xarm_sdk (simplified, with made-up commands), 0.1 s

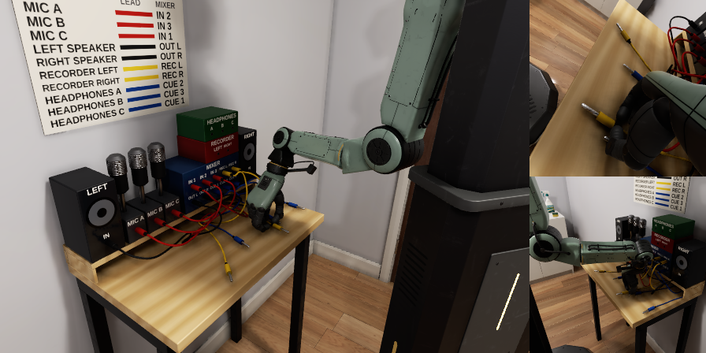R 380 206 0, 8 -15 -99, -46 87 -17, 3, tips 22 39 129, 24 72 130, 8 52 89, -14 48 80. Base. Camera -464 469 539, 88 -25 -39, -27 -96 2
arm.set_servo_cartesian([379.5, 206.2, 0.1, -170.1, 0.0, -152.1])
arm.set_gripper_position(25)
arm.move_thumb(22.4, 39.4, 128.7)
arm.move_index(24.1, 71.8, 129.5)
arm.move_middle(8.1, 52.1, 89.3)
arm.move_ring(-13.5, 48.3, 79.8)
base.move(0.0, 0.0, 0.0)

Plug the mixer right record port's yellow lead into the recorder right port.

arm.set_servo_cartesian([379.3, 205.5, -1.7, -170.0, 0.0, -152.2])
arm.set_gripper_position(8)
arm.move_thumb(22.4, 42.9, 128.7)
arm.move_index(24.1, 70.3, 131.0)
arm.move_middle(8.1, 52.2, 89.5)
arm.move_ring(-13.5, 48.3, 79.5)
